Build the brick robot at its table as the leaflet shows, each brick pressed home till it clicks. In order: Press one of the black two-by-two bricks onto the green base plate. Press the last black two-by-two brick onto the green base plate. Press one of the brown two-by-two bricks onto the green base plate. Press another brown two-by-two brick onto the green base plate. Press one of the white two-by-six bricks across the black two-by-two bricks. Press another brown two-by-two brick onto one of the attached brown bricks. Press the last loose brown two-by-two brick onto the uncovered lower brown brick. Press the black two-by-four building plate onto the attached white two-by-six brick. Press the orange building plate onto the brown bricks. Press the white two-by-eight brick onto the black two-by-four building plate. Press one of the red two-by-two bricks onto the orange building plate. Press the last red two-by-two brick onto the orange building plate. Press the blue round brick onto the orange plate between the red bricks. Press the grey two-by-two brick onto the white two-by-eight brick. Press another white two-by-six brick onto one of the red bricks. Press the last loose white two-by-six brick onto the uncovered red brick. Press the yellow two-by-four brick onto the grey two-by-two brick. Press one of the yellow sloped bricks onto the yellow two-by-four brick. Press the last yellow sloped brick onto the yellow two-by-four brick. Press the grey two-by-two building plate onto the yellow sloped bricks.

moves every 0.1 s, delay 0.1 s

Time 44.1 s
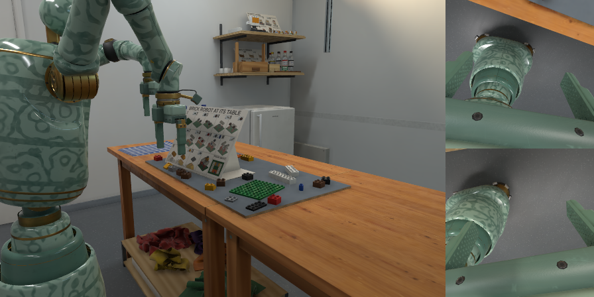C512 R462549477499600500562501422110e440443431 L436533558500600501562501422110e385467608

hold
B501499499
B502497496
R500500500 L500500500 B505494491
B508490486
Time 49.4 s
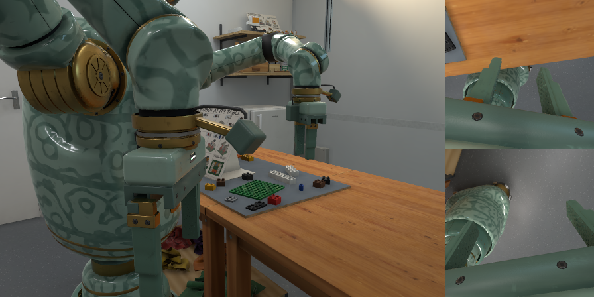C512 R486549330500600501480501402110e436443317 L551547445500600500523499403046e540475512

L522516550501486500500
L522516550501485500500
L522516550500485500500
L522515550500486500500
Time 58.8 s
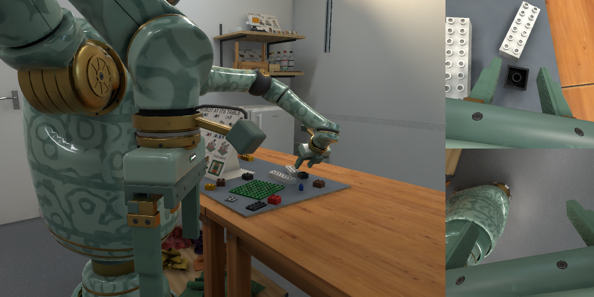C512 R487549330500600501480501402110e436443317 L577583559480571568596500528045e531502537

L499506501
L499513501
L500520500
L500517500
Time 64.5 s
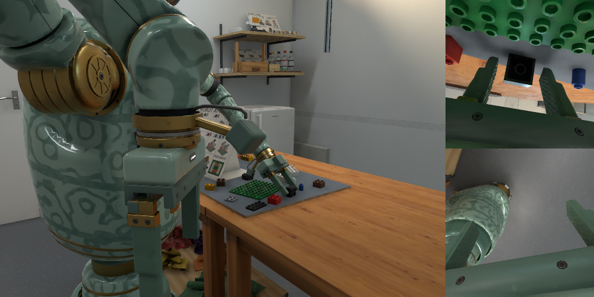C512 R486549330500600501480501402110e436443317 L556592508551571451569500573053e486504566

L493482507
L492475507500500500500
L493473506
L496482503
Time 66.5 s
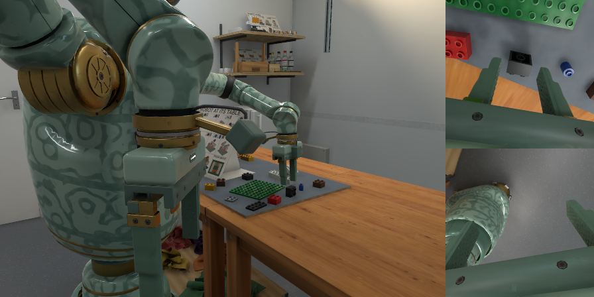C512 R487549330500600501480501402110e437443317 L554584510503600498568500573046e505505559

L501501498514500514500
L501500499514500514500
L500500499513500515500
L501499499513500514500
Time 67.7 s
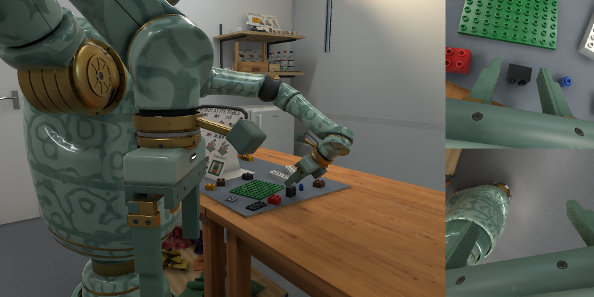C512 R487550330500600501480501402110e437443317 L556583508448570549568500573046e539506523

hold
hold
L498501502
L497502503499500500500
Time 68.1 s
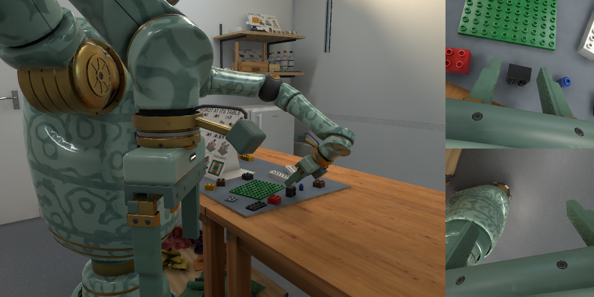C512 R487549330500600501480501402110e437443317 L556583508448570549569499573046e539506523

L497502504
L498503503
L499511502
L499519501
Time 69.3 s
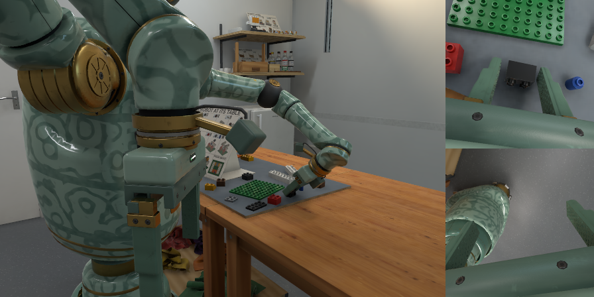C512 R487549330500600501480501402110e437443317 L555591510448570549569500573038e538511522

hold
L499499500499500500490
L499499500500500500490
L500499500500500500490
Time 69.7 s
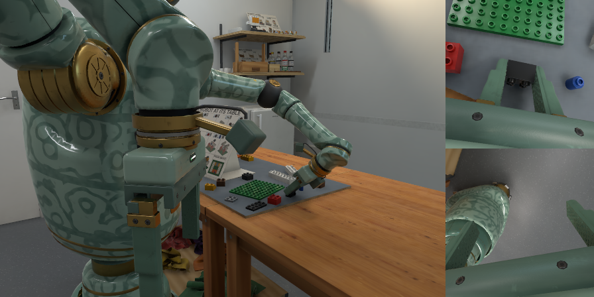C512 R487549330500600501480501402110e437443317 L555591510448571548569500573031e538511523

L500500500
hold
hold
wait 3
L500492500498500497500
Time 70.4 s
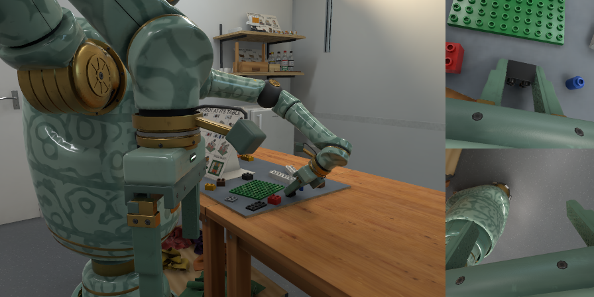C512 R487549330500600501480501402110e437443317 L555591510448571548569501573031e538511522

L500485500495500494500
L501486499492499491500
L501492498489499489500
L502495498488500487500
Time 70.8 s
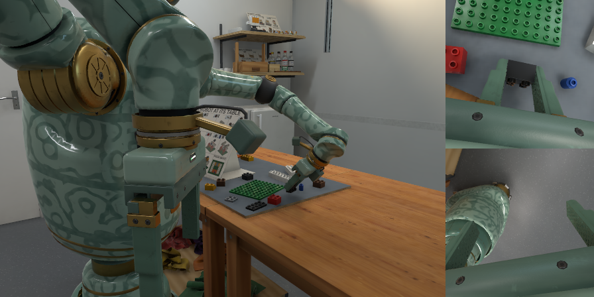C512 R486549330500600501480501402110e437443317 L555587509454578543568500573031e535508529

L501495499487500486500
L500495500487500486500
L500495500487500487500
L499496500487500487500
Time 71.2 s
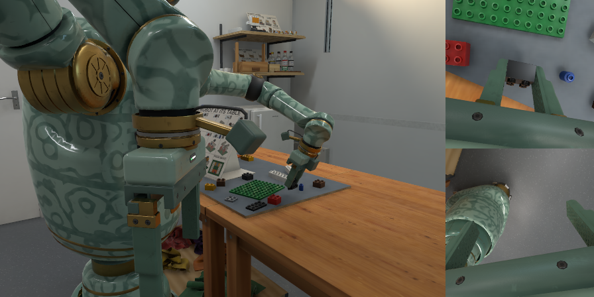C512 R487549330500600501480501402110e437443317 L555585509471592527569500573031e526506543

L498497501488499486500
L497498502488499486500
L497500502487500487500
L498502501487500487500
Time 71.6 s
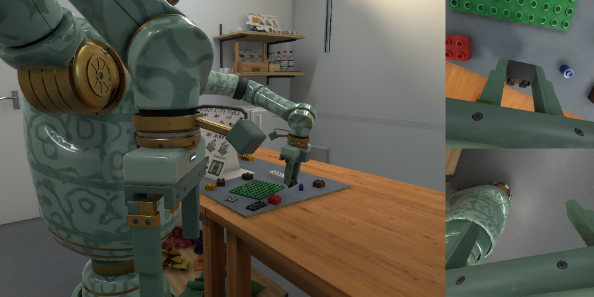C512 R486549330500600501480501402110e437443317 L555584509490599510568499573031e514506554

L499503501487500486500
L499504500487500486500
L500505499487500486500
L501506499487500486500
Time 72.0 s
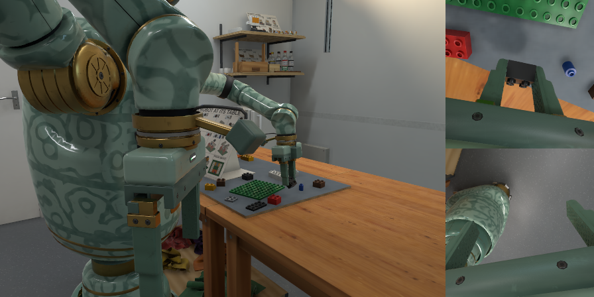C512 R487549330500600501480501402110e437443317 L554585509510599491568500573031e500505561

L501506499487499486500
L501505498487499486500
L502505498487500486500
L502505498488500486500
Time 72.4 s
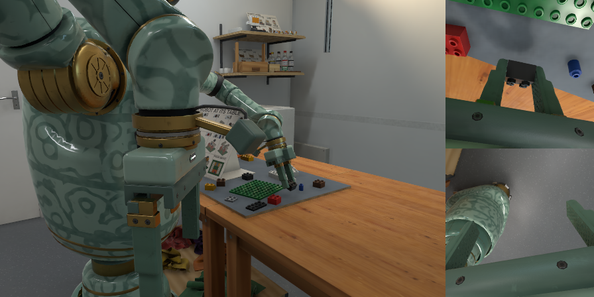C512 R486549330500600501480501402110e437443317 L555588509530591473568500573031e491503565

L503505499488500486500
L503505499487499486500
L502505499488500487500
L500503499492501492500
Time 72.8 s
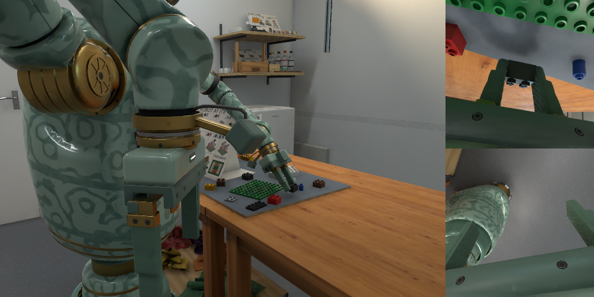C512 R486549330500600501480501402110e437443317 L556590508547577457568500574031e486502566

hold
hold
hold
L499505500
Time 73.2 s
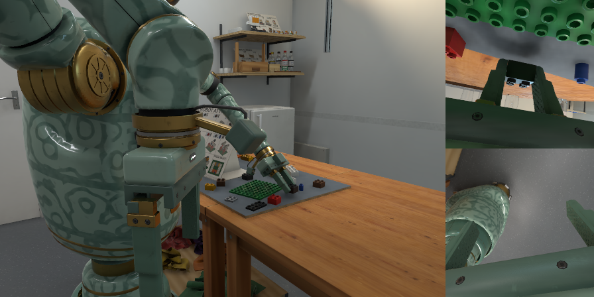C512 R486549330500600501480501402110e437443317 L556591507552570451568500573031e486502566

L499508500501500500500
L500507500
L499505500501499500523
hold
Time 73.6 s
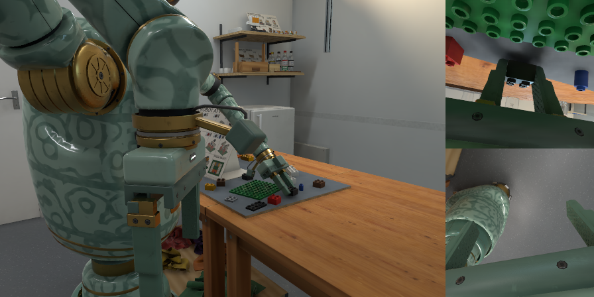C512 R487549330500600501480501402110e437443317 L556593508551571451569500573031e488503566

hold
L500500499
L499499500
L496491503
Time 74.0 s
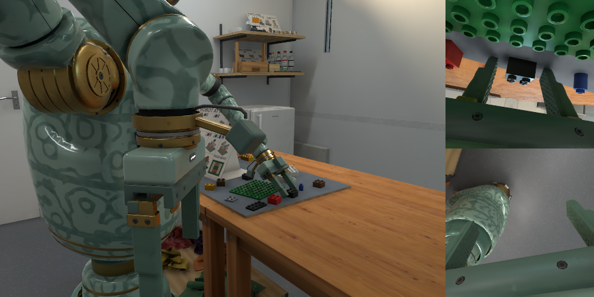C512 R486549330500600501480501402110e437443317 L556594508551571452568500573054e488504566

L493483506
L492476507e482484504
Re500500500 L493473506e483481503
L496479504
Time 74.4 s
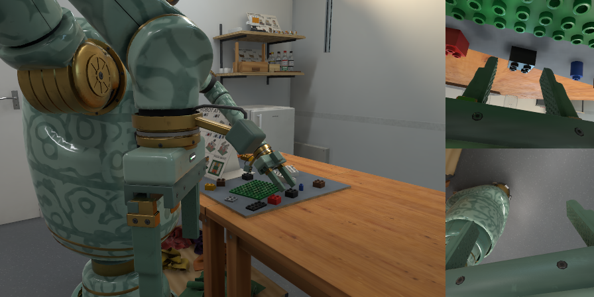C512 R486549330500600501480501402110e437443317 L554588510552571453568499574054e483500567

L498492501
hold
hold
L500501498505500505500
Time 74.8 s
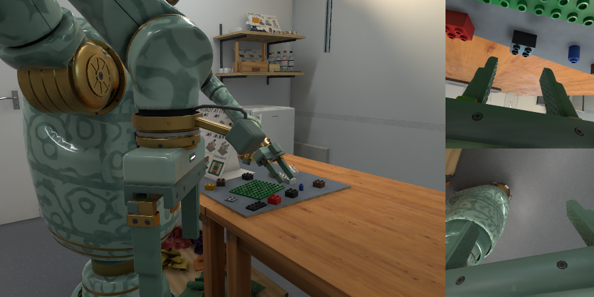C512 R486549330500600501480501402110e437443317 L553582511552571452568500573054e480496568

L502501497510500511492
L503500497512500513500
L502501497511500513500
L502501498512500513500
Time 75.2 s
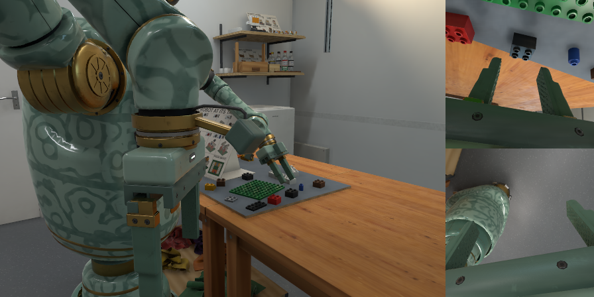C512 R487549330500600501480501402110e437443317 L554583510542582461568500573046e483497567

L502500498512500513500
L502500498512500513500
L502500497512500513500
L502500498512500514500
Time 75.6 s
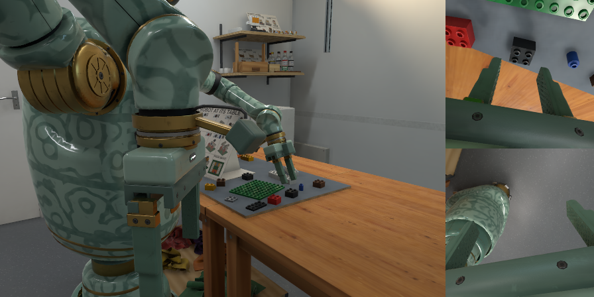C512 R486549330500600501480501402110e437443317 L555583509526594476568500573046e491502565

L502499498512500513500
L502499498512500513500
L502499498511500512500
L501499498507500508500
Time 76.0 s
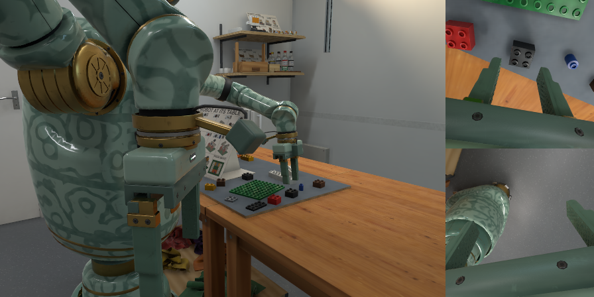C512 R486549330500600501480501402110e437443317 L556583508507600493568500573046e502508560

hold
L499499500501500501500
L499500501
hold
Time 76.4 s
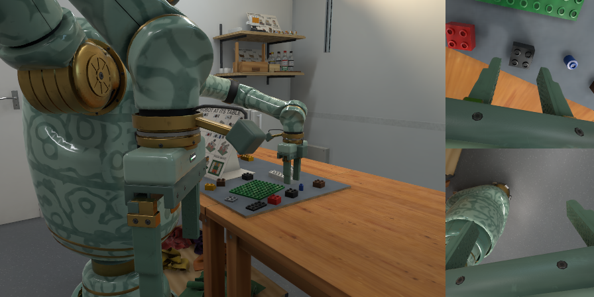C512 R486549330500600501480501402110e437443317 L556583507500600500568500573046e507510557

hold
hold
L498509502
L497519503
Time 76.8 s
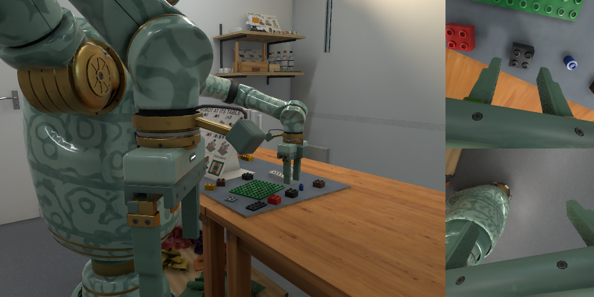C512 R486549330500600501480501402110e437443317 L556583508500600500568500573046e507510557

L498523502500499499500
L499520501
L500514500
L500508500
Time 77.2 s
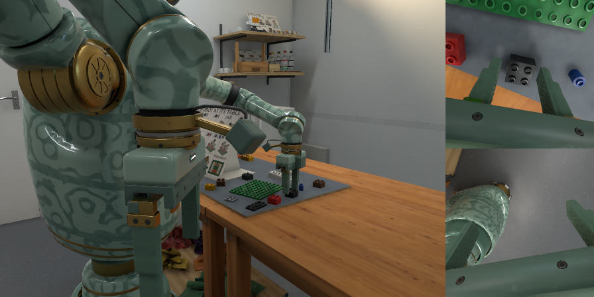C512 R487549330500600501480501402110e437443317 L555592508500600500567500574046e507512557

hold
L499501500
L499500500500500500484
hold
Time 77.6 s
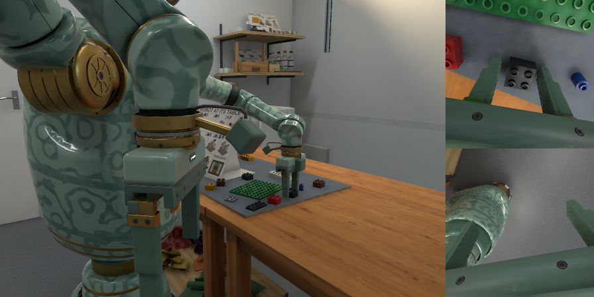C512 R487549330500600501480501402110e437443317 L555594508500600500567500574046e507513557

L500499500
hold
L500499500500500500490
L500500500500500500490
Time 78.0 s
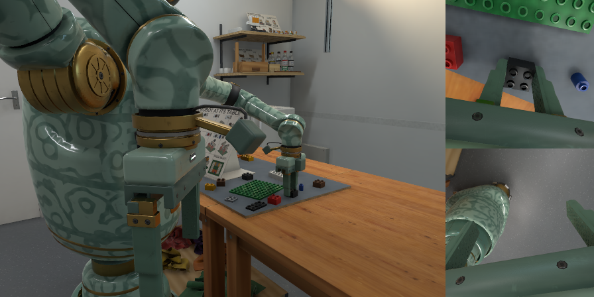C512 R486549330500600501480501402110e437443317 L555594508500600500567500574031e507513557

L500500500500500500490
hold
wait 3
L499490500
L499481500500501500500
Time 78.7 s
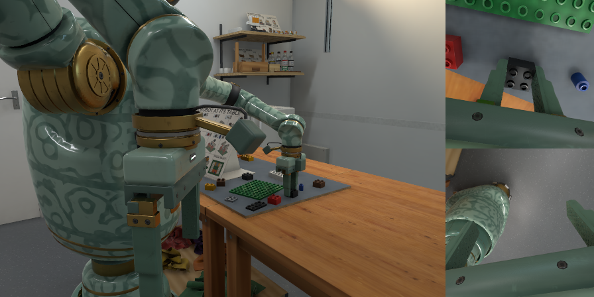C512 R487549330500600501480501402110e437443317 L555593508500600500567500574030e507513556

L500478500500505500500
L500478500500509500500
L500479500500512500500
L500481500500513500500
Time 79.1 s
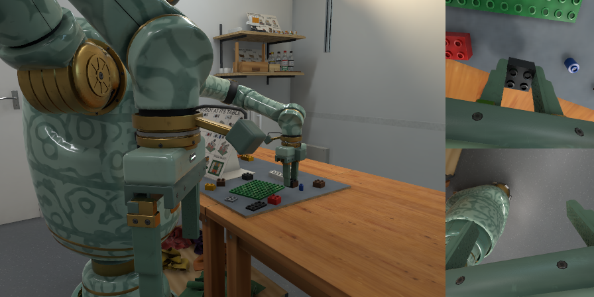C512 R487549330500600501480501402110e437443317 L555584508501600500574499567030e506510558

L500488500500509500500
hold
hold
hold
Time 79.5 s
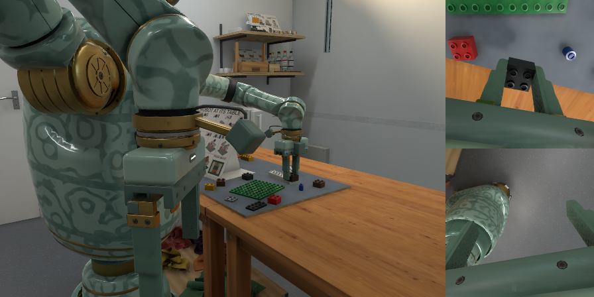C512 R487549330500600501480501402110e437443317 L555580508500600500581500559030e506508558

B501498503
B504494513
B508489527
B512484542
L500500500 B516479554
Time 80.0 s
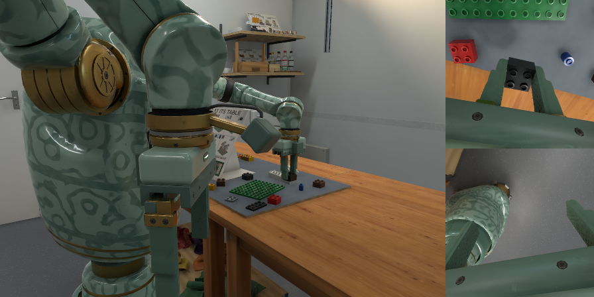C512 R492549330500600501484501401110e443443315 L553580510501600500578500563030e502508558

B519475563
B521472569
B522471573
B522471574
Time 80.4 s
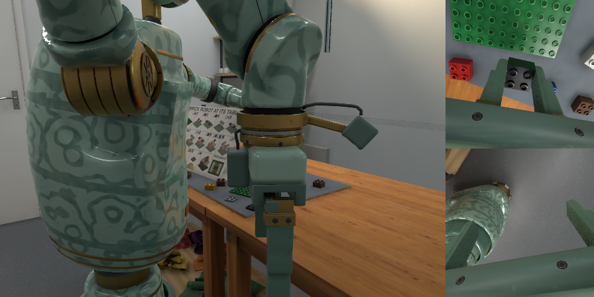C512 R516549330499600501502501400110e470443307 L544580519501600500566500576030e484508557

B521472571
B520474565
B517477556
B513482545
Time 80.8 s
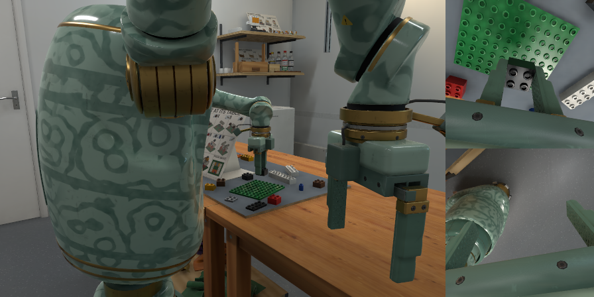C512 R543549336499600501522501403110e503443304 L531580527501600500548500588030e465508552

B509487532
B505493517
hold
hold
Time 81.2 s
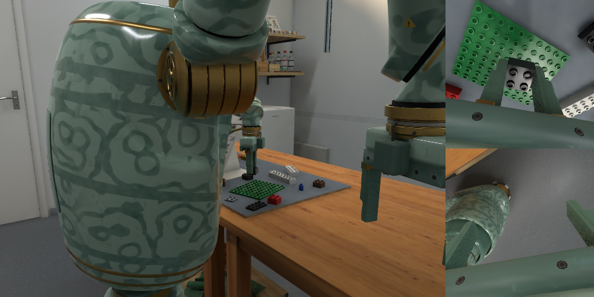C512 R555550341499600500532501405110e519443305 L525580530501600500539500592030e456508548

L500500501500501500500 B500500500
L505501506500507500500
L509502512500514500500
L510506514500517499500
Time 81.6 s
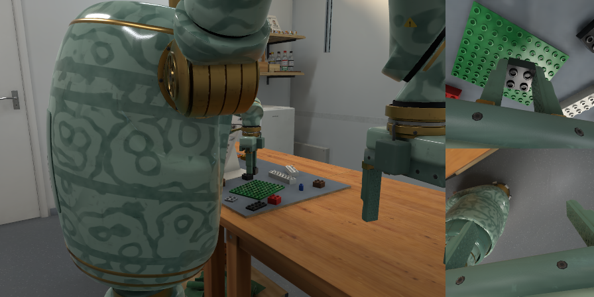C512 R556549341499600500532501405110e519443305 L525580531500600500543500590030e457509548

L509511512500517499500
L505515507500513500500
L502516503500508500500
L500510500
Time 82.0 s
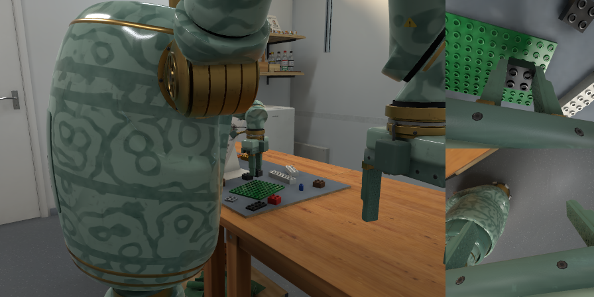C512 R556549341499600500532501405110e519443305 L529585536500600499563500578030e460510548

L499503500
hold
hold
L497501500501499500500
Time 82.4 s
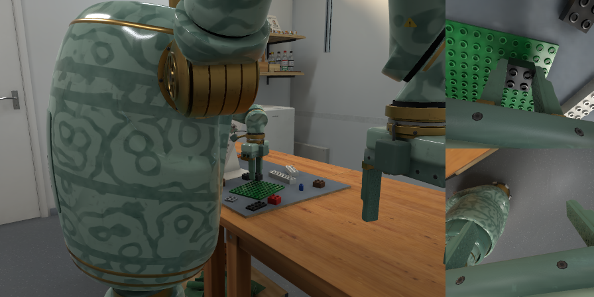C512 R555549341499600500532501405110e519443305 L529588536501600499565500576030e460511547

L495503501501498501500
L496505501
L498507500
L499506499
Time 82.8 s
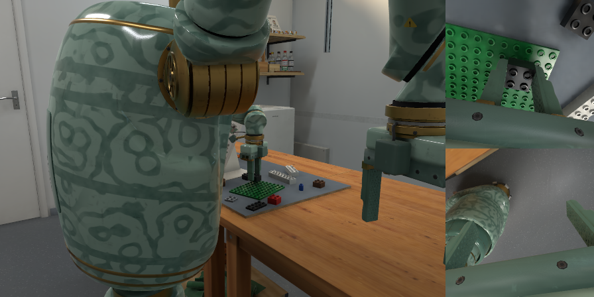C512 R555549341499600500532501405110e519443305 L528589536500600500564500577030e460512547

L500504500
L500503500
L500503500
hold
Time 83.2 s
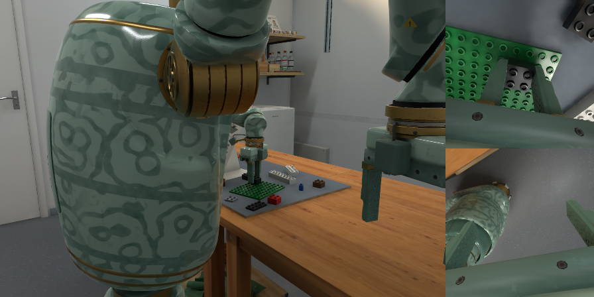C512 R555549341499600500532501405110e519443305 L528591536500600500564500577030e460512547

hold
L499504500
L499507500
L499509500
L499510500
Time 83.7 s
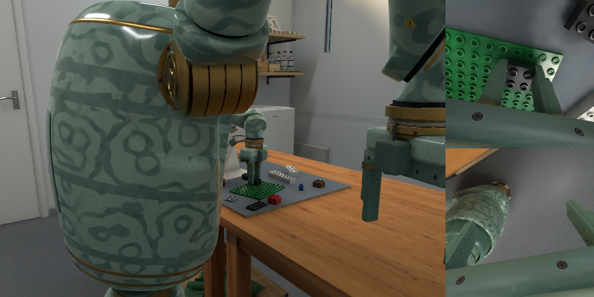C512 R555549341499600501532501405110e519443305 L528592536500600500564500577030e460513547

L499510500
hold
hold
L499505500
L499501500500500500515
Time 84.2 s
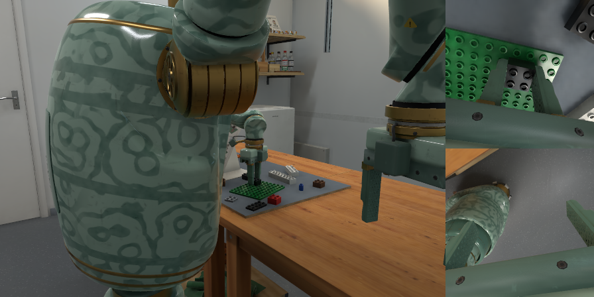C512 R555550341499600501532501405110e519443305 L528592536500600500564500577030e461513547

L499500500
hold
hold
L500497500
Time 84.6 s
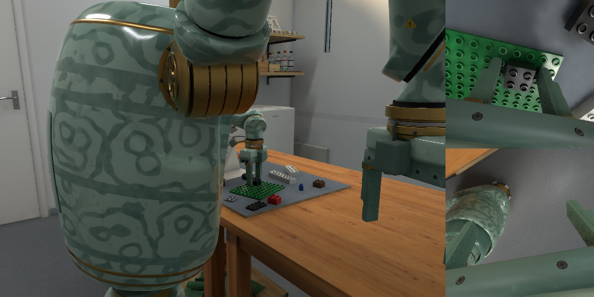C512 R555549341499600500532501405110e519443305 L528593536500600500564500577045e460513547

L500487500
L499476504501499502500
L496475520504497506500
L493481536507494509500
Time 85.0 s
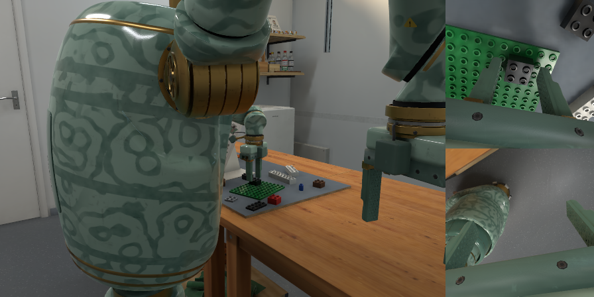C512 R555549341499600500532501405110e519443305 L527587537499600501563500577045e460511548

L492489542508494510500
L493494539507494509500
L494497531505495508500
L495498524504497506500
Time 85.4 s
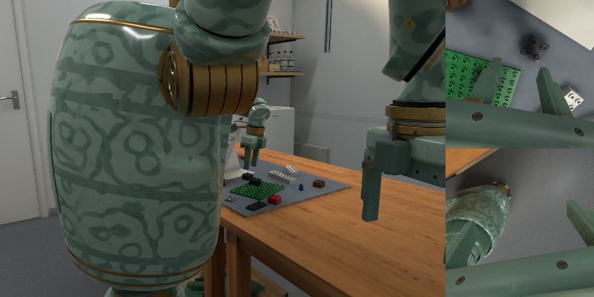C512 R556549341499600500532501405110e519443305 L525582553486598510557500582045e462509548

L497500514
hold
hold
hold
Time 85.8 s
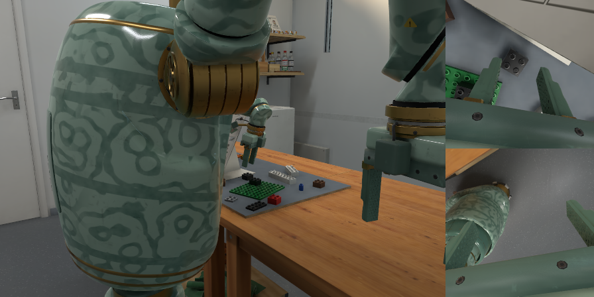C512 R555549341499600500532501405110e519443305 L524581559480597513554500584045e465509548

L499502499501506501500
L498505498501512501500
L498506498500515500500
L497507498500515500500
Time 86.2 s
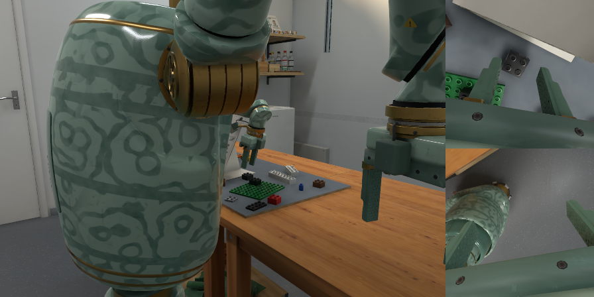C512 R556549341499600500532501405110e519443305 L523583559481597516564500577045e464509548

L497507498500515500500
L498508498500514500500
L499514499500509500500
L499520499
